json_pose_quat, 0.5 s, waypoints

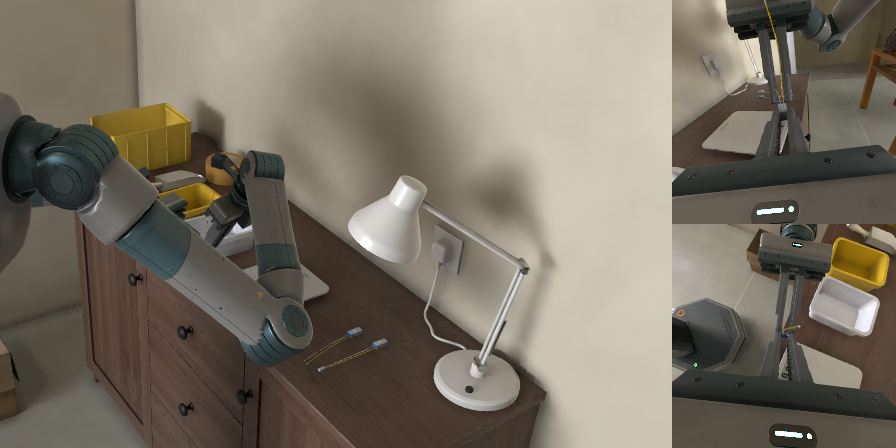R 456 -356 140, 26 46 -85, 87 -50 0, 12. L 468 -335 110, -48 -85 -22, -87 50 0, 12. Camera -1080 -758 1114, 86 8 -50, 14 -99 8
{"right": {"position": [0.456, -0.356, 0.140], "rotation": [0.137, -0.833, -0.482, -0.235], "gripper": 0.012}, "left": {"position": [0.468, -0.335, 0.110], "rotation": [0.539, 0.393, -0.676, 0.312], "gripper": 0.012}}

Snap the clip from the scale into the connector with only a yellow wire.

{"right": {"position": [0.454, -0.356, 0.142], "rotation": [0.136, -0.832, -0.484, -0.234], "gripper": 0.000}, "left": {"position": [0.468, -0.335, 0.112], "rotation": [0.540, 0.393, -0.676, 0.312], "gripper": 0.000}}
